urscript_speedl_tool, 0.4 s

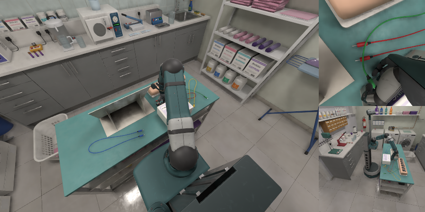R 1 777 571, -38 63 -68, 57 74 36, 13, tips 18 27 107, 18 67 107, 6 43 74. Base. Head -31 53. Camera 812, 0 80 60, 100 0 0

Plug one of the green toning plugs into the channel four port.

speedl(in_tool([0.003, 0.002, 0.014, -0.01, -0.02, -0.01]), a=5)
rq_move(222)
set_thumb([0.000, 0.000, 0.000])
set_index([0.000, 0.000, 0.000])
set_middle([0.000, 0.000, 0.000])
set_base([0.000, 0.000, 0.000])
set_head([0.00, 0.00])
